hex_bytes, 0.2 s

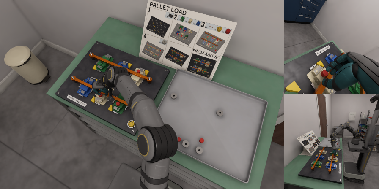R -236 769 389, -2 100 -1, -94 -1 33, 19, tips 13 24 105, 20 54 106, 5 56 105. Base. Camera 869, -6 90 44, 100 7 0

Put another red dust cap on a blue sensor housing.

83C5507B57F97F4890B7A8008008008017F28008007F2801800800800
